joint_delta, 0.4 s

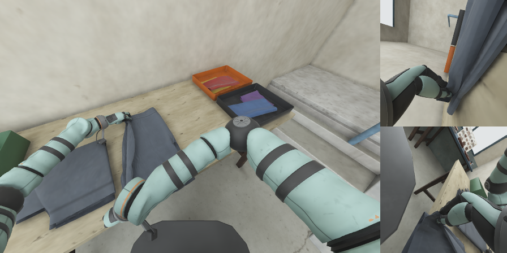R joints 91 3 -89 108 66 -60 37, 213 207 829, 21 5 -98, -35 94 -3, 0, tips 11 34 105, 17 44 105, 5 42 107. L joints 35 57 -26 74 140 -36 -96, 633 326 829, 66 -18 -73, -33 80 -49, 0, tips 13 -32 106, 19 -43 106, 3 -40 107. Torso joints 201. Base. Head 0 40. Camera 168 1 1320, 64 0 -77, 0 -100 0

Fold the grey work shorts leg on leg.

R496479499476501508495512t502490500i501512500m499514498 Lt501484494i498509496m501507497
